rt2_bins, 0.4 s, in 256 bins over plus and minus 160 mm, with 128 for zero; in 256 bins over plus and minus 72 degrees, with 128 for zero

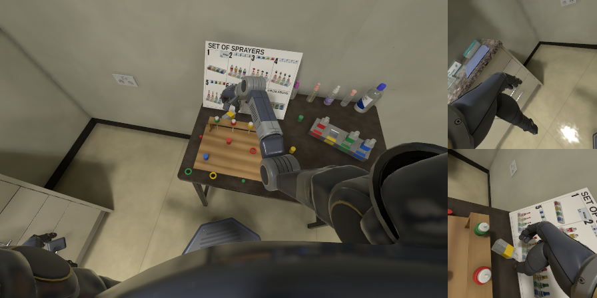R 645 -170 97, 7 -13 -99, 88 48 0, 51, tips 15 14 124, 24 80 125, 6 80 125, -10 40 66, -21 39 59. L 180 431 164, 0 0 -100, -77 -64 0, 96, tips 15 12 123, 21 -106 124, 4 -106 125, -13 -107 122, -28 -104 102. Base. Camera 96 -13 743, 46 -10 -88, -21 -98 0

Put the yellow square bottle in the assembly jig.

0 133 132 108 127 129 131 119 128 128 128 128 128 128 128 128 128 128 128 128 128 128 128 128 128 128 128 128 128 0 128 128 128 128 128 128 128 128 128 128 128 128 128 128 128 128 128 128
